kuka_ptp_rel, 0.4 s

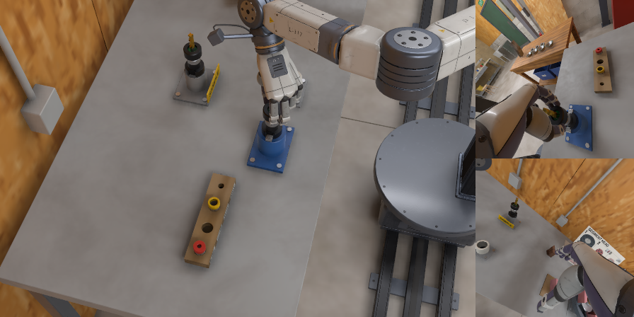R joints 116 16 -89 113 -101 93 -83, 450 37 297, 0 0 -100, 100 0 0, 96, tips 15 -12 123, 21 106 124, 4 106 125, -13 107 122, -28 104 102. L joints 110 52 -120 87 88 -110 154, 514 437 150, 0 0 -100, 57 -82 0, 36, tips 15 -20 125, 24 -70 126, 7 -72 127, -10 -40 66, -21 -39 60. Torso joints 731. Camera 367 1176 1184, 15 -50 -85, -97 -26 -2

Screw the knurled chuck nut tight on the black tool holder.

R: PTP_REL {A1 -0.03, A2 -0.07, A3 -0.04, A4 -0.03, A5 -0.04, A6 -0.01, A7 0.04}
L: PTP_REL {A1 5.76, A2 11.89, A3 -2.96, A4 19.10, A5 -21.21, A6 15.81, A7 -34.76}
L: GRIP(19.1)
L: SET_thumb({thumb_x 2.4, thumb_y -20.9, thumb_z -8.0})
L: SET_index({index_x -1.7, index_y 9.1, index_z -3.5})
L: SET_middle({middle_x -1.2, middle_y 10.9, middle_z -5.4})
L: SET_ring({ring_x 0.0, ring_y 0.0, ring_z -3.1})
L: SET_little({little_x 0.8, little_y -0.1, little_z -2.7})
